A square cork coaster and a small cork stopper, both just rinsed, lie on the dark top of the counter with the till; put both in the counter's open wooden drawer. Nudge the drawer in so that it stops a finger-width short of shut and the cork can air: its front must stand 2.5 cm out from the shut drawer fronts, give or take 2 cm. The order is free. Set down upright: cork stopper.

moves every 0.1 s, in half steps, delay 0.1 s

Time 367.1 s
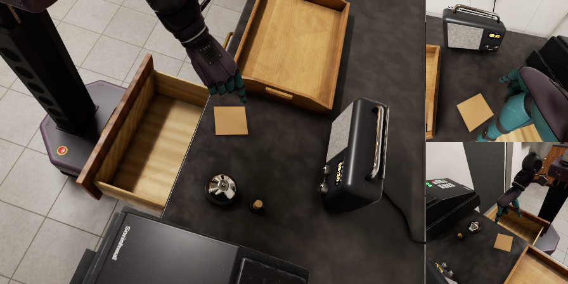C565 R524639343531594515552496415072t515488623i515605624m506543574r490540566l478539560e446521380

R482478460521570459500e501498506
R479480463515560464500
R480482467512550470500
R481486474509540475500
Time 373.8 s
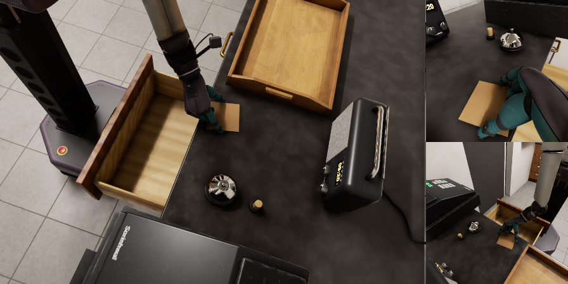C565 R524680347561579493489500401060t517495625i516597626m506543569r490541561l479540555e474556372

R449502522500532502500
R455502519500528500500
R464502515500520500500
hold
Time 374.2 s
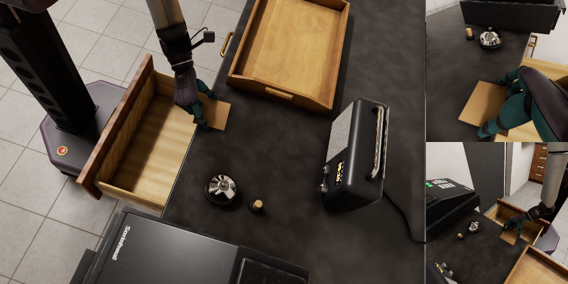C565 R516680350559579482472500404060t517495625i516597626m506543569r490541561l479540555e476556375

Rt496502500l500500499
hold
hold
hold
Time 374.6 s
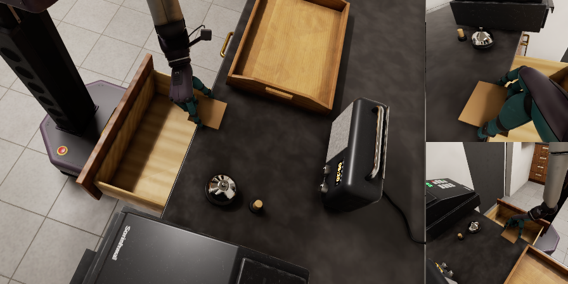C565 R514680351559579481469500405060t517495625i516597626m506543569r490541561l478540555e476556375

R498498500500500500500
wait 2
R498500500t497503500
R498498500
hold
Rt498504501i500497501
R498500500
Rt499503500i500498500
